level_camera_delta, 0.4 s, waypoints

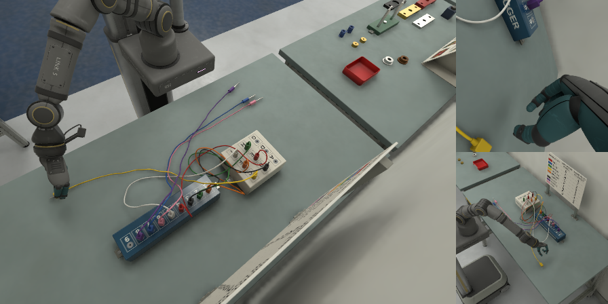R -397 664 223, -39 89 -23, 48 -2 -88, 14, tips 13 21 104, 13 58 105, 6 37 62. Base. Camera 747, 8 87 48, 100 -10 0

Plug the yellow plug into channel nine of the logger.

R463552517482482531501t500500500i500500500m500500500 B500500500
